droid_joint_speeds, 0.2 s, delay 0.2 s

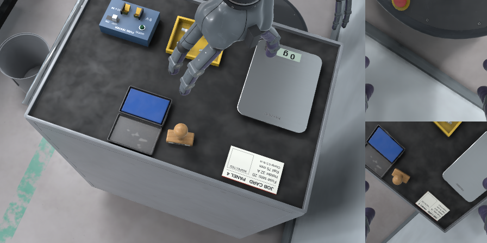R joints 42 86 -16 89 -94 115 90, 500 -545 1218, 0 0 -100, 0 100 0, 151, tips 22 -87 176, 22 87 176, -22 87 176, -22 -87 176. L joints -44 12 -10 85 0 -35 3, 132 306 432, 9 0 -100, -97 21 -9, 151, tips 22 87 176, 22 -87 176, -22 -87 176, -22 87 176. Torso joints 699. Camera 770 -781 1821, -30 18 -94, 44 90 3

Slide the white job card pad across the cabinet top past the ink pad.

[0.00, 0.01, 0.00, 0.01, 0.01, 0.00, 0.00, 0.00, 0.000, 0.000, 0.000, 0.000, 0.000, 0.000, 0.000, 0.000, 0.000, 0.000, 0.000, 0.000, 0.00, 0.00, 0.00, 0.00, 0.00, 0.00, 0.00, 0.00, 0.000, 0.000, 0.000, 0.000, 0.000, 0.000, 0.000, 0.000, 0.000, 0.000, 0.000, 0.000, -0.001]
